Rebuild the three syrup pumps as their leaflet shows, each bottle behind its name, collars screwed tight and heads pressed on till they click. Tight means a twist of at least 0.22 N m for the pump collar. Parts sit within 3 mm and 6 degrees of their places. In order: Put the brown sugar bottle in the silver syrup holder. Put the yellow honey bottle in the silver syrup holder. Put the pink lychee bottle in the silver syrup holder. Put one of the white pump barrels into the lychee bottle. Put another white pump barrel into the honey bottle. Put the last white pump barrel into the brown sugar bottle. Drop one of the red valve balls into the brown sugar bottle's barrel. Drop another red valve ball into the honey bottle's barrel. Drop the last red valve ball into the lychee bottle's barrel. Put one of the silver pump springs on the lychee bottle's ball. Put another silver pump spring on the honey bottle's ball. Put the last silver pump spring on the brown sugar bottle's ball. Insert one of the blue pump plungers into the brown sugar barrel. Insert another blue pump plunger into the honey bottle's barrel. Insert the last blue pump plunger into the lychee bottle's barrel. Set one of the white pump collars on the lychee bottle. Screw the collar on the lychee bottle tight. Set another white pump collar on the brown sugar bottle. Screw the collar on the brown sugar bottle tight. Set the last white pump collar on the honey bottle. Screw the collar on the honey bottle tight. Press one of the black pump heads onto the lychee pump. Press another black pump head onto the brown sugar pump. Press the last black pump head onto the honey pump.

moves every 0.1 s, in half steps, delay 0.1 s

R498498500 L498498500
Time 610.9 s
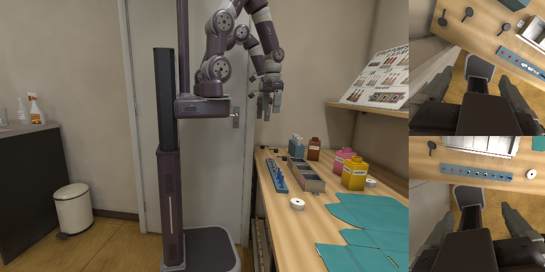C514 R573527462500600500513500401094e536412451 L585546527500600500513500401094e549429531

R498502488500504500500 L490494492
R498510468500510500500 L480486482
R498518441500520500500 L467476466
R498522419500528498500 L453468450
R497524411500534498500 L446462442
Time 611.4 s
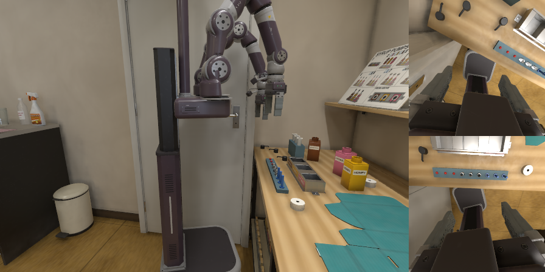C514 R573531450500600501499501400094e539413446 L578541520500600500513500401094e543424528

R497524413498536500500 L443462440
R496524419498536500500 L441464440
R497522425498536498500 L442466444
R498518429496536499500 L452472454
R496516429496536501500 L467480470
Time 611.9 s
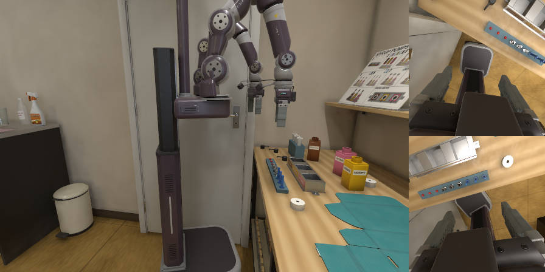C514 R573537428500600501465501406094e544417435 L564532505501600501513501401094e529417522

R497514431498536500500 L483488485
R497516433498538500500 L493496495
R499516433498538498500
R497514435498536498500
R495512436498536500500 L498498500
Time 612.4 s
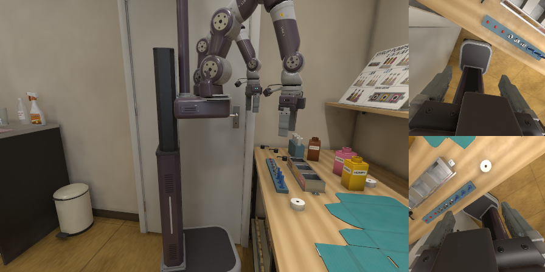C514 R572542410500600501435501424094e547421423 L562531503500600500513500401094e527416521

R498510437496536501500
R496510438496536501500
R494514438498536500500
R493514436498536500500
R493514434498536500500
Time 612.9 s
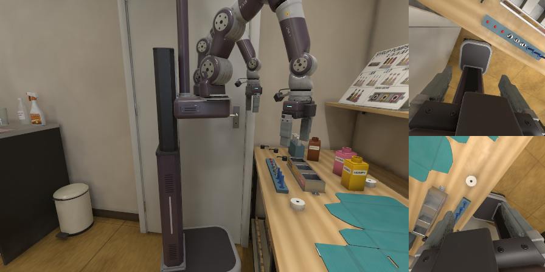C514 R571546392500600501413500451094e548426411 L562531502500600500513500401094e527416521

R495514434498536498500
R497512433498536498500
R498512431498536500500
R498514429498538500500
R497514423498538500500
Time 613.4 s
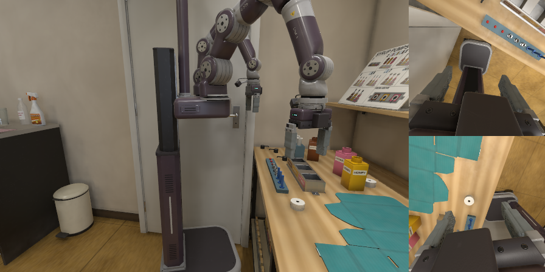C514 R571551373500600501401500484094e548433400 L562531502500600500513500401094e527416522

R498512417498536500500
R497514415498534500500
R497514413498534498500
R497510425498528498500
R498506447498518500500
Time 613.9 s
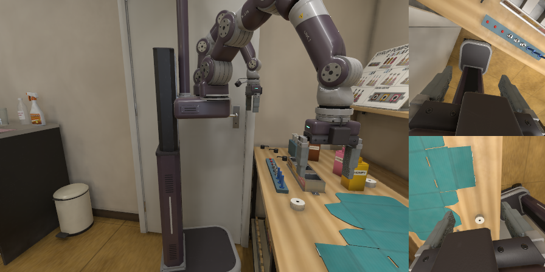C514 R571555350500600501401500516094e546444387 L562531502500600500513500401094e527416522

R498504472498508500500
R500500490
hold
hold
hold
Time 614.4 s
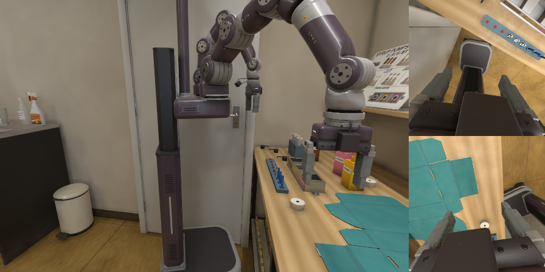C514 R571556346500600500402500519094e546446385 L562531502500600500513500401094e527416522

R498498500
hold
R496496503 L496498503
hold
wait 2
B499500501
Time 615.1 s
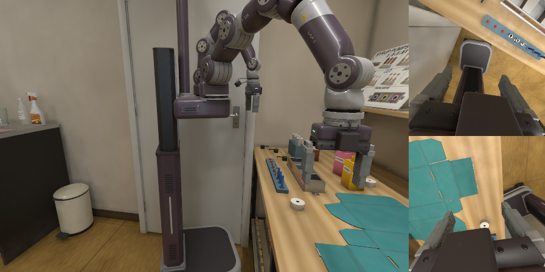C514 R570555346500600500402500519094e546446386 L562531503500600500513500401094e527416522

B496498508
B491495520
B485491532
B479488543
B474485554
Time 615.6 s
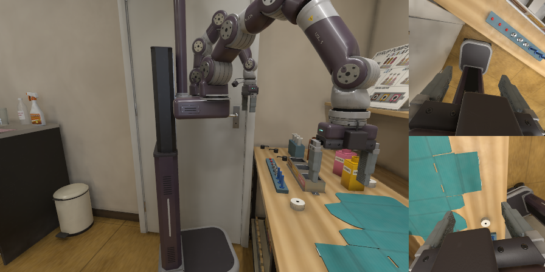C514 R578555350500600500400500510094e549446387 L554531505500600500522500403094e517416520

B470483562
B468481568
B466479573
B466478575
R498498498 B467479572
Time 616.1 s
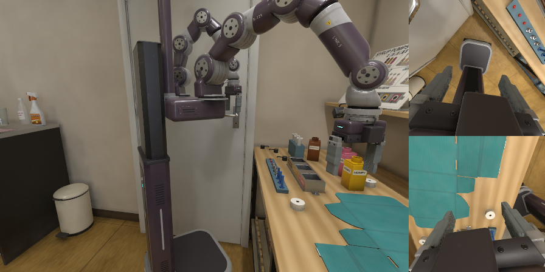C514 R596555364500600500401500483094e559446392 L532531507500600500547500412094e493416513

B467481569
B470483563
B474484556
B479488545
B484491534
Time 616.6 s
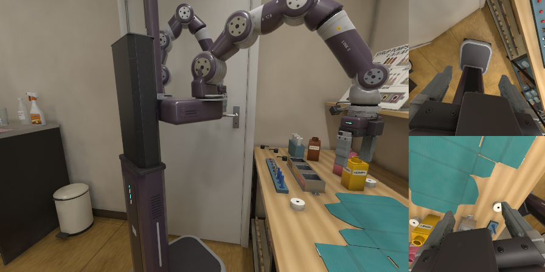C514 R607555379500600500408500461094e565446399 L513531504500600500566500425094e473416501

B490494521
B496498509
B501500508
B506500517
B510500530
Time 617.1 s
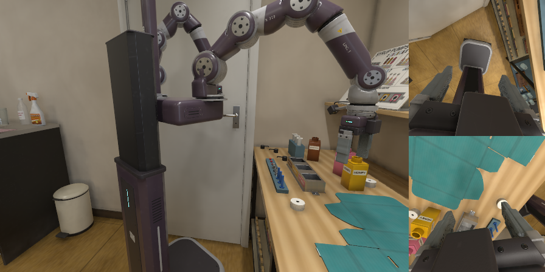C514 R612555387500600501411500455094e568446403 L509531505500600500571500429094e470416499

B513500543
B516499553
B519499561
B521500567
B522500572
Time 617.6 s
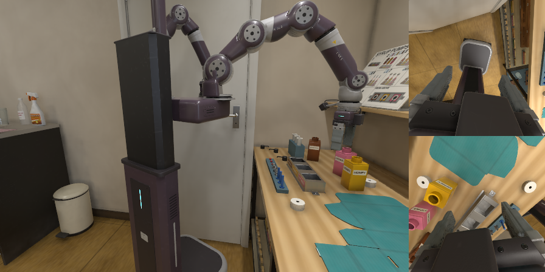C514 R628555427500600501422500437094e582446434 L503531521500600500584500446094e466416507

B523500574
B523500574
B521500570
B519500563
B517500556
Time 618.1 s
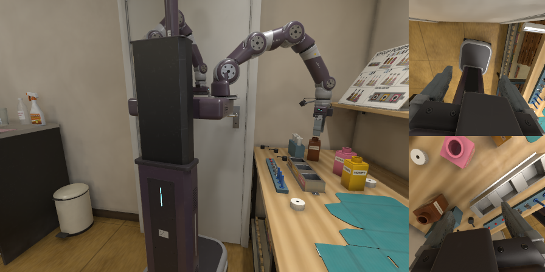C514 R636555482500600500442500419094e590446476 L490531539500600500596500471094e458416515

B514500546
B511500536
B507500523
B503500509
hold
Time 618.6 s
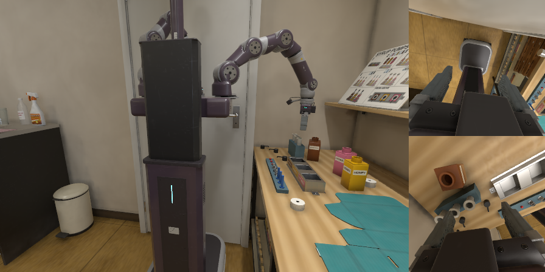C514 R635555506500600500452500413094e590446494 L483531546500600500598500482094e454416518

hold
hold
hold
hold
hold
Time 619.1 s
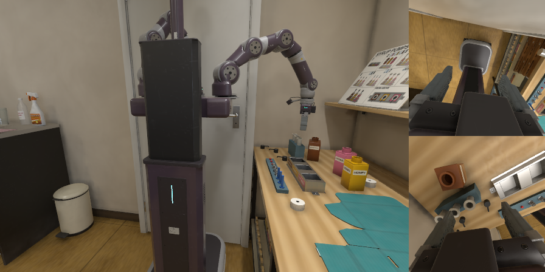C514 R635555505500600500451500413094e590446494 L483531546500600500598500482094e454416518

hold
R513504502
R527510505500500500486
R545518509
R560524515
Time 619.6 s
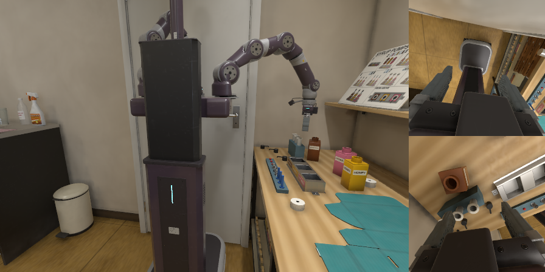C514 R641558507499600500451500413080e593452495 L483531545500600500598500482094e454416518

R562526514500500498500
R558524513
R540516508
R525508505
R513500502
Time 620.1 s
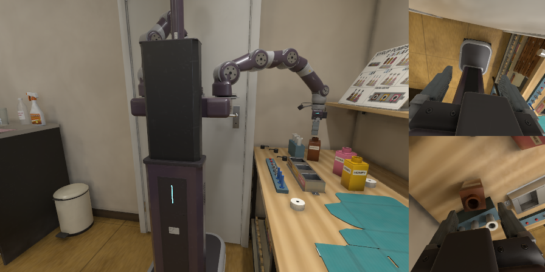C514 R655564510499600500451499413080e599467496 L484531546500600500598500482094e454416518

hold
hold
hold
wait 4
R498516498
R500538500500502498500
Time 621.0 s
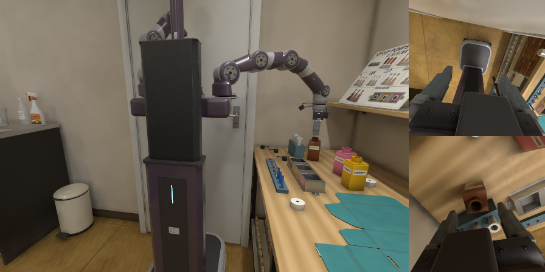C514 R655564510500600500451500413080e599469496 L483531546500600500598500482094e454416518

R502552500
R502560500
R500554498502500500500
R500540498
R500526498
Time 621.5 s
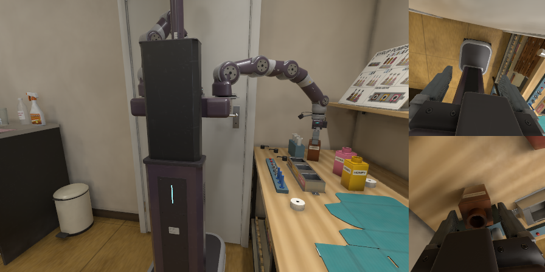C514 R656579510500600500451500413080e601482497 L484531546500600500598500482094e454416518

R498516498
hold
R498500498
hold
R498498498500500500460
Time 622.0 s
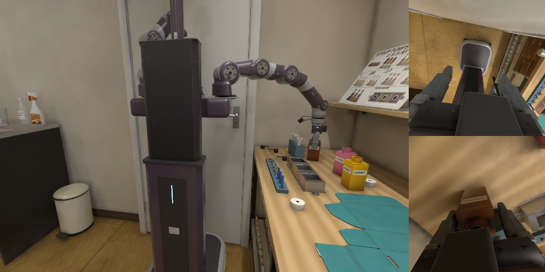C514 R656583510500600500451500413080e601485497 L483531546500600500598500482094e454416518

hold
hold
hold
R498496498
R497486495
R493476487
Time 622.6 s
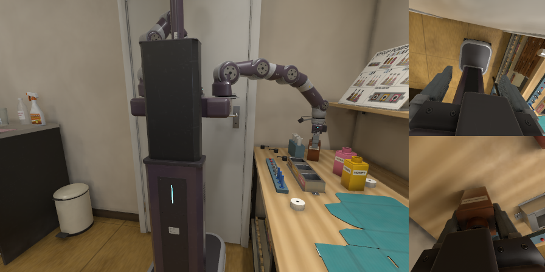C514 R656582509500600500451500413062e601483496 L484531546500600500598500482094e454416518

R486468470
R478462449
R466456431500496500500
R456452423500492500500
R444456425498486502500
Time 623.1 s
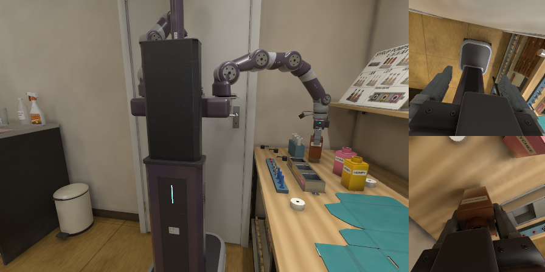C514 R649572495501600501453502412062e599465488 L483531546500600500598500482094e454416518

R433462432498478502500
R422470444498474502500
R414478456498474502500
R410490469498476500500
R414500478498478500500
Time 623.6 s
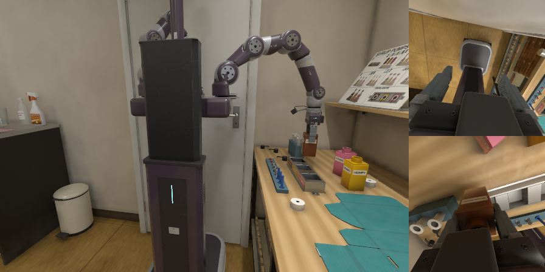C514 R628565481502600500474501403062e591448480 L483531545500600500598500482094e454416518

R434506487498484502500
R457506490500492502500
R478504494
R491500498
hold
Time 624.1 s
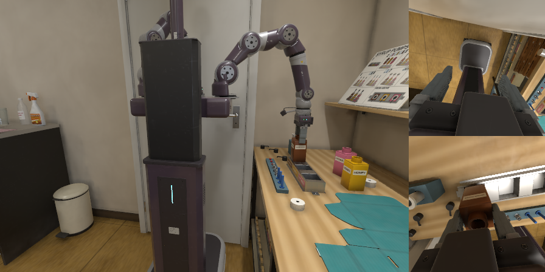C514 R618567479501600501482501402057e589446478 L483531545500600500598500482094e454416518

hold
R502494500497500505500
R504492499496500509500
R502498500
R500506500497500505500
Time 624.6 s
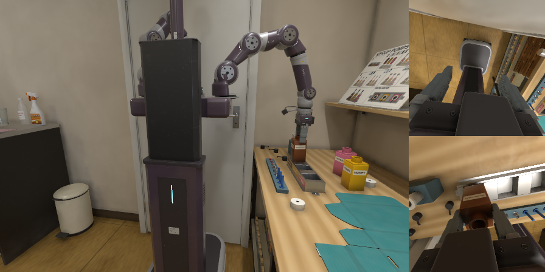C514 R619566479497600499482498402057e589447479 L483531545500600500598500482094e454416518

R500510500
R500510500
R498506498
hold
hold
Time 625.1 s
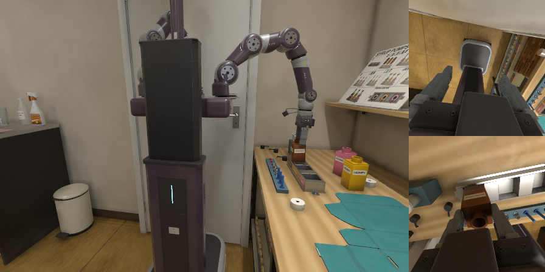C514 R619569479495600498482497402056e591449480 L483531545500600500598500482094e454416518

R500510500
R504520499
R504522499
R504516499500502498500
R502508500
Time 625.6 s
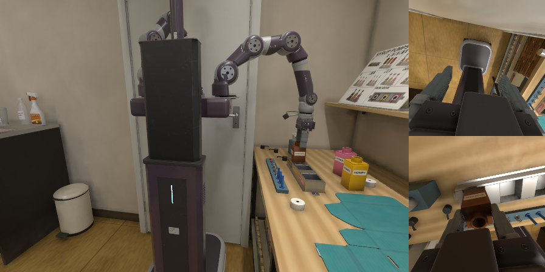C514 R621573479495600497481497402056e593453480 L484531545500600500598500482094e454416518

hold
hold
hold
R498500500502500500524
hold
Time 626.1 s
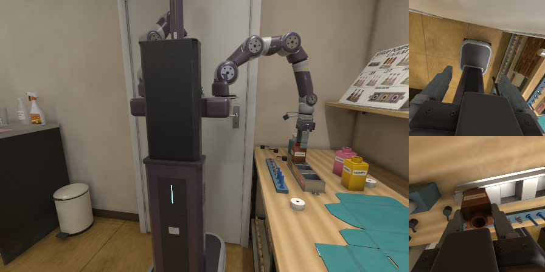C514 R621573479495600498482497402058e593453480 L483531545500600500598500482094e454416518

hold
hold
R496494501
R496478501
R498460498
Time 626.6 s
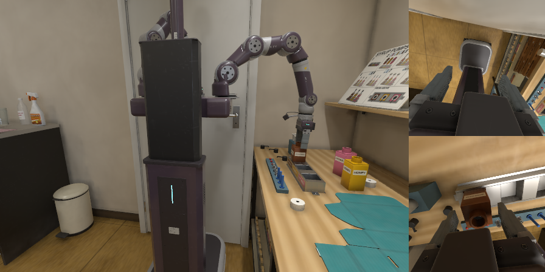C514 R621572479496600498481497402080e592452480 L483531545500600500598500482094e454416518

R504452489
R513454473
R531464449500498498500
R543474430
R549486419502498498500
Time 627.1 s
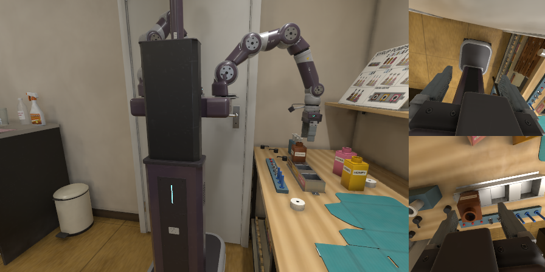C514 R627561469497600498482498402080e590446473 L483531545500600500598500482094e454416518

R548496415502496498500
R546502413
R544504414499496496500
R544504414
R546506413499498496500
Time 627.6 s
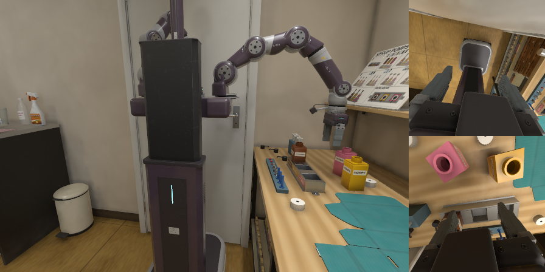C514 R640562445498600500486500401080e593455459 L483531545500600500598500482094e454416518

R544508416499496496500
R540510423
R528508446
R516504468500500498500
R507500486
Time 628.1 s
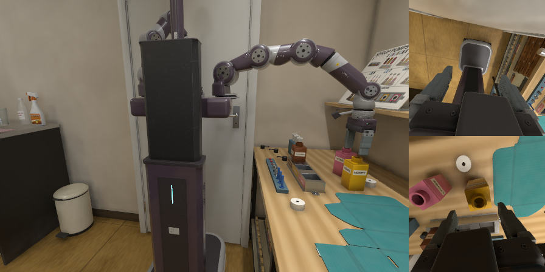C514 R650564428499600500488500401080e596469449 L484531545500600500598500482094e454416518

hold
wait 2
R498498500
hold
hold
R498498502
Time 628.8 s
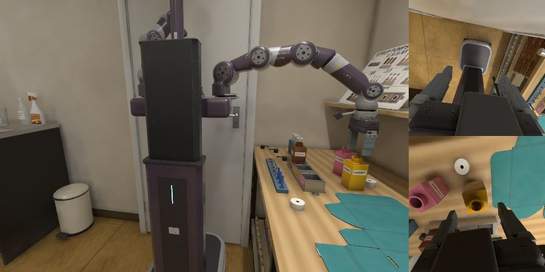C514 R650564427500600500487500401080e596469449 L483531545500600500598500482094e454416518

hold
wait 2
R498520502500498500500
R501542504
R501554504
R500556502
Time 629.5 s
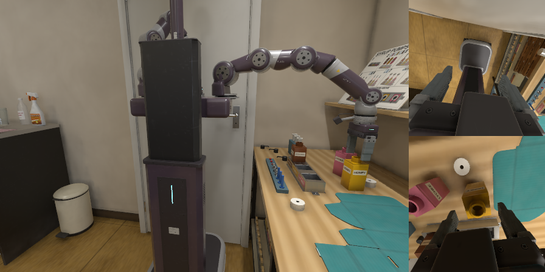C514 R651572428500600500488500401080e597477449 L483531545500600500598500482094e454416518

R498550500500498498500
R498540500
R498526498
R498516498
R498506500
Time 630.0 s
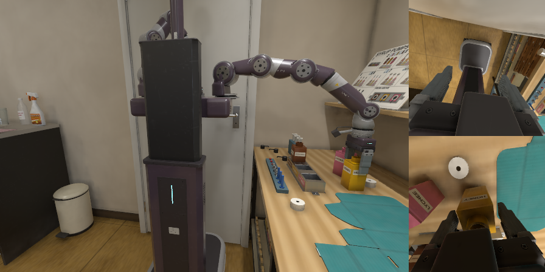C514 R651582427500600500489500401080e597486449 L483531545500600500598500482094e454416518

hold
hold
R498498500500500500460
R498498500
hold
hold
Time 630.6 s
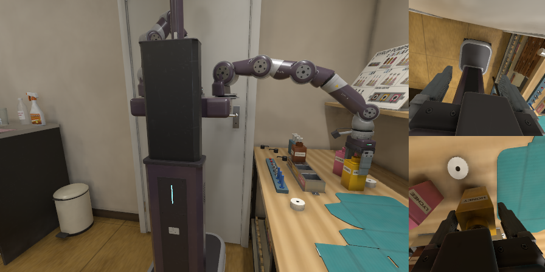C514 R651583427500600500489500401080e597486449 L483531545500600500598500482094e454416518

hold
hold
R498496502
R495486505
R485474509
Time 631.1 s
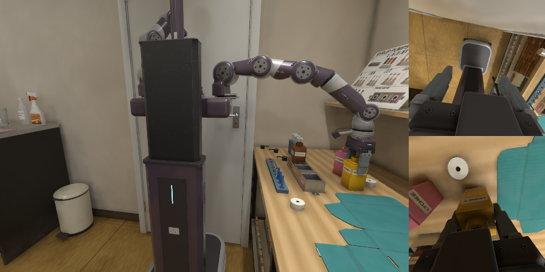C514 R651582428500600500489500401062e597485449 L483531545500600500598500482094e454416518

R464462524500502500500
R445454540500504500500
R431448551500504502500
R423448556500504502500
R420454561500506502500
